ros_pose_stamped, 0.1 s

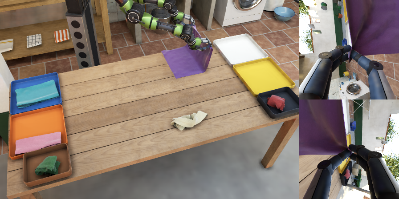R 825 -189 219, 84 39 -36, 33 15 93, 0, tips 0 -5 146, 12 7 147, -12 7 148. L 714 77 215, 93 -8 -37, -37 3 -93, 0, tips 0 8 145, 12 -3 147, -12 -5 147. Base. Camera 588 -1778 1393, -7 67 -74, 99 10 0
right_pose: {position: {x: 0.8252, y: -0.1887, z: 0.2187}, orientation: {x: 0.443, y: 0.697, z: 0.476, w: 0.303}}
right_gripper: {position: 0.0000}
right_thumb: {thumb_x: 0.0000, thumb_y: -0.0048, thumb_z: 0.1461}
right_index: {index_x: 0.0115, index_y: 0.0071, index_z: 0.1472}
right_middle: {middle_x: -0.0115, middle_y: 0.0066, middle_z: 0.1475}
left_pose: {position: {x: 0.7137, y: 0.0768, z: 0.2148}, orientation: {x: -0.559, y: 0.609, z: -0.414, w: 0.380}}
left_gripper: {position: 0.0000}
left_thumb: {thumb_x: 0.0000, thumb_y: 0.0079, thumb_z: 0.1454}
left_index: {index_x: 0.0115, index_y: -0.0034, index_z: 0.1471}
left_middle: {middle_x: -0.0115, middle_y: -0.0050, middle_z: 0.1466}
base: {forward: 0.0000, left: 0.0000, turn_left: 0.000}

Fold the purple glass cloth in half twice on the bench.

right_pose: {position: {x: 0.8341, y: -0.1850, z: 0.2035}, orientation: {x: 0.447, y: 0.703, z: 0.467, w: 0.297}}
right_thumb: {thumb_x: 0.0000, thumb_y: 0.0045, thumb_z: 0.1420}
right_index: {index_x: 0.0115, index_y: -0.0011, index_z: 0.1440}
right_middle: {middle_x: -0.0115, middle_y: -0.0016, middle_z: 0.1441}
left_pose: {position: {x: 0.7227, y: 0.0807, z: 0.2002}, orientation: {x: -0.564, y: 0.613, z: -0.409, w: 0.373}}
left_thumb: {thumb_x: 0.0000, thumb_y: 0.0034, thumb_z: 0.1444}
left_index: {index_x: 0.0115, index_y: 0.0019, index_z: 0.1448}
left_middle: {middle_x: -0.0115, middle_y: -0.0007, middle_z: 0.1448}
